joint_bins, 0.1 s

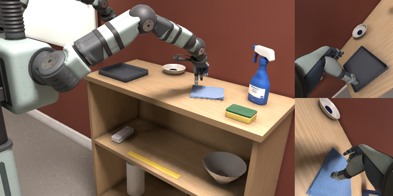R joints 128 25 2 68 -5 -25 -36, 665 -348 928, 4 -3 -100, 96 27 3, 44, tips 12 1 104, 12 78 105, 6 37 63, -8 34 55. L joints 155 -6 31 90 28 -28 7, 561 34 1065, 0 0 -100, -100 0 0, 81, tips 13 10 103, 18 -89 104, 3 -89 105, -11 -90 102. Torso joints 653. Camera -395 -964 1361, 70 60 -39, 65 -76 1

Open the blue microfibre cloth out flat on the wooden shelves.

125 131 128 127 127 129 129 138 128 128 128 128 128 128 128 128 128 128 128 128 128 128 128 128 128 128 128 255 128 128 128 128 128 128 128 128 128 128 128 128 128
